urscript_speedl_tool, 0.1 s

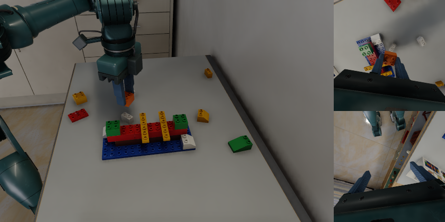R -390 178 102, 0 100 0, 73 0 68, 110. L -95 356 460, 0 100 0, 37 0 93, 30. Base. Camera 463, 1 66 75, 100 -2 0

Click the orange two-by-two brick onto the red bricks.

speedl(in_tool([0.000, 0.000, 0.000, 0.00, 0.00, 0.00]), a=5) # right
rq_move(0) # right
speedl(in_tool([-0.029, -0.069, -0.004, -0.01, 0.01, -0.65]), a=5) # left
rq_move(205) # left
set_base([0.000, 0.000, 0.00])
